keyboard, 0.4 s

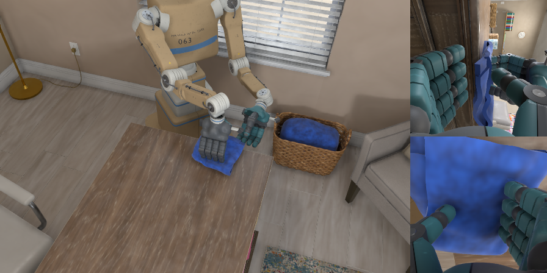R 52 1325 1158, 0 100 -2, -31 -2 -95, 77, tips 0 -53 180, 43 50 184, 14 50 184, -14 50 184, -43 50 184. L 202 1359 1261, -39 11 -91, -4 -99 -10, 41, tips 0 35 181, 43 -32 183, 14 -32 183, -14 -32 183, -43 -32 183. Camera 2145, 0 73 68, 100 0 0

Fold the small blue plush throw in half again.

R> d1 w3 L> a7 f3 s16 x1
